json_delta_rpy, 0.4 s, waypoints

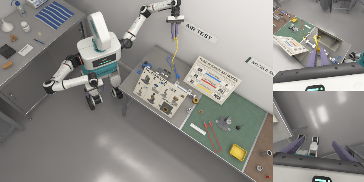R 336 -161 1061, 0 0 -100, 0 -100 0, 128. L 264 559 1332, 60 -19 -78, -31 -95 0, 14. Base. Camera 1068 -292 2592, -36 26 -90, 44 89 8

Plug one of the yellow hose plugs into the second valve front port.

{"right": {"position": {"x": -0.1, "y": -0.3, "z": 0.0}}, "left": {"position": {"x": 0.0, "y": 0.0, "z": 0.2}, "rotation": {"roll": 0.0, "pitch": -0.1, "yaw": 0.0}, "grip": 0.00}, "base": {"forward": -0.6, "left": 0.0, "turn_left": 0.0}}
